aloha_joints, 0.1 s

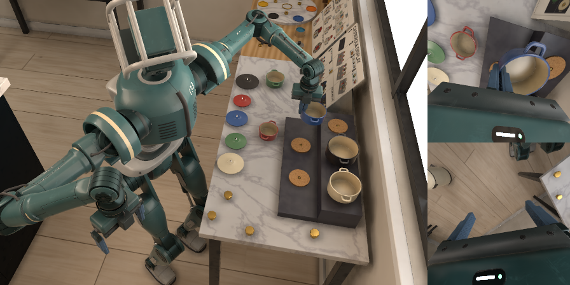R joints 41 92 -7 126 -67 116 -140, 275 -381 350, 0 0 -100, 0 100 0, 110. L joints 53 97 -62 110 92 -81 -47, 330 489 163, -1 0 -100, 87 50 -1, 3. Torso joints 424. Base. Camera 737 -598 1216, -41 52 -75, 78 63 1
[0.924, 1.698, -1.076, 1.915, 1.598, -1.411, -0.813, 0.03, 0.719, 1.601, -0.122, 2.193, -1.174, 2.030, -2.438, 1.00, 0.424, 0.000, 0.000, 0.000]

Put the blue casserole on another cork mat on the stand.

[0.941, 1.570, -1.024, 1.731, 1.551, -1.486, -0.887, 0.00, 0.719, 1.618, -0.132, 2.194, -1.170, 2.014, -2.447, 1.00, 0.425, 0.000, 0.000, 0.000]
